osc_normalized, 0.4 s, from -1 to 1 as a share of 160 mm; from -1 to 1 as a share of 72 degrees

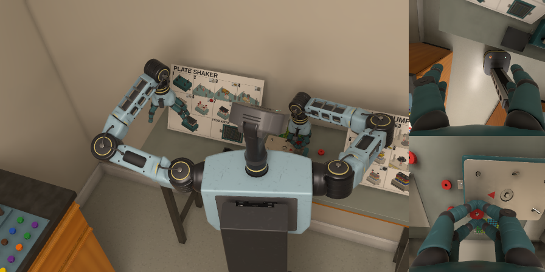R 464 -131 102, 0 0 -100, 21 98 0, 0, tips 19 -3 129, 19 5 131, -19 5 131, -19 -3 130. L 379 347 345, 0 0 -100, 0 -100 0, 112, tips 19 66 131, 19 -66 131, -19 -66 131, -19 66 131. Base. Camera -830 -96 1638, 64 17 -75, 12 -99 -12

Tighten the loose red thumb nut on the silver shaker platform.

[-0.001, -0.003, -0.001, 0.000, 0.000, 0.000, 1.00, -0.003, -0.053, 0.072, 0.000, 0.048, 0.122, 0.000, 0.048, 0.122, 0.000, -0.053, 0.128, 0.000, 0.000, 0.000, 0.000, 0.000, 0.000, -1.00, 0.000, 0.000, 0.000, 0.000, 0.000, 0.000, 0.000, 0.000, 0.000, 0.000, 0.000, 0.000, 0.000, 0.000, 0.000]
